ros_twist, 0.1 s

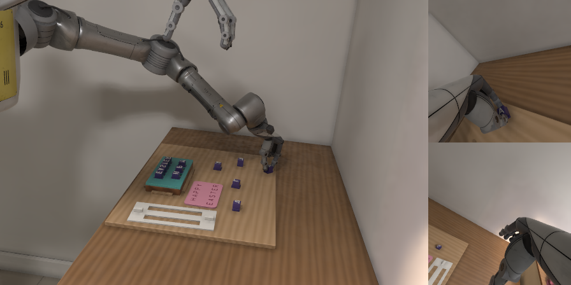R 630 6 1322, 0 0 -100, 100 0 0, 104, tips 9 -10 133, 25 112 135, 7 113 135, -11 113 131. L 748 524 876, 0 0 -100, -54 -84 0, 6, tips 16 -35 134, 17 -66 135, 7 -47 75, -11 -43 67. Base. Camera 901 -885 1431, -22 92 -33, 96 27 9

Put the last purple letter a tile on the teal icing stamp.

right_twist: {linear: {x: 0.000, y: 0.000, z: 0.000}, angular: {x: 0.00, y: 0.00, z: 0.00}}
right_gripper: {position: 0.104}
right_thumb: {thumb_x: 0.000, thumb_y: 0.000, thumb_z: 0.000}
right_index: {index_x: 0.000, index_y: 0.000, index_z: 0.000}
right_middle: {middle_x: 0.000, middle_y: 0.000, middle_z: 0.000}
right_ring: {ring_x: 0.000, ring_y: 0.000, ring_z: 0.000}
left_twist: {linear: {x: 0.000, y: 0.000, z: 0.000}, angular: {x: 0.00, y: 0.00, z: 0.00}}
left_gripper: {position: 0.000}
left_thumb: {thumb_x: 0.000, thumb_y: 0.000, thumb_z: 0.000}
left_index: {index_x: 0.000, index_y: 0.000, index_z: 0.000}
left_middle: {middle_x: 0.000, middle_y: -0.001, middle_z: -0.013}
left_ring: {ring_x: 0.000, ring_y: 0.000, ring_z: -0.018}
cmd_vel: {linear: {x: 0.000, y: 0.000}, angular: {z: 0.00}}
